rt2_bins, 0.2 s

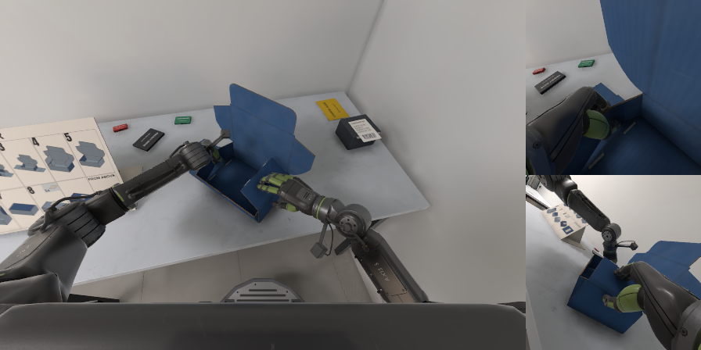R 373 -34 888, 34 47 -82, 49 65 58, 55, tips 21 37 125, 21 106 124, 4 108 125, -12 107 122, -28 105 102. L 584 163 825, 21 -33 -92, -85 -53 -1, 0, tips 15 -40 124, 21 -51 126, 1 -52 124, -12 -46 121, -27 -49 109. Base. Head 0 55. Camera 92 0 1418, 57 0 -82, 0 -100 0

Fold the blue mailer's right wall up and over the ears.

0 130 130 123 122 131 128 112 128 128 128 128 128 128 128 128 128 128 128 128 128 128 128 128 128 128 128 128 128 255 128 128 128 128 128 128 128 128 127 128 128 128 128 128 128 128 128 128 128 128
